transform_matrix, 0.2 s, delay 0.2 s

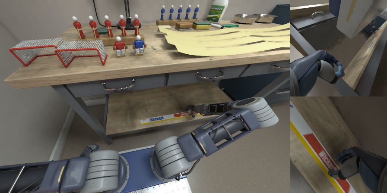R 551 -500 282, 0 0 -100, 99 14 0, 36, tips 13 15 104, 18 64 105, 3 63 105, -11 65 102. L 370 261 345, 57 -51 -65, -48 43 -76, 0, tips 14 -34 90, 16 -42 91, 6 -38 53, -8 -36 47. Head -10 48. Camera 139 -14 1056, 66 -12 -75, -18 -98 0
right matrix: -0.142 0.990 -0.004 0.551 0.990 0.142 0.002 -0.500 0.003 -0.003 -1.000 0.282; gripper: 0.036; thumb: 0.013 0.015 0.104; index: 0.018 0.064 0.105; middle: 0.003 0.063 0.105; ring: -0.011 0.065 0.102
left matrix: -0.667 -0.483 0.568 0.370 -0.745 0.430 -0.509 0.261 0.002 -0.763 -0.647 0.345; gripper: 0.000; thumb: 0.014 -0.034 0.090; index: 0.016 -0.042 0.091; middle: 0.006 -0.038 0.053; ring: -0.008 -0.036 0.047
head: -0.180 0.840

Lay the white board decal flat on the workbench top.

right matrix: -0.142 0.990 -0.003 0.551 0.990 0.142 0.003 -0.499 0.003 -0.003 -1.000 0.272
left matrix: -0.666 -0.483 0.568 0.370 -0.746 0.430 -0.509 0.261 0.002 -0.763 -0.647 0.344; thumb: 0.018 -0.053 0.077; index: 0.020 -0.025 0.077
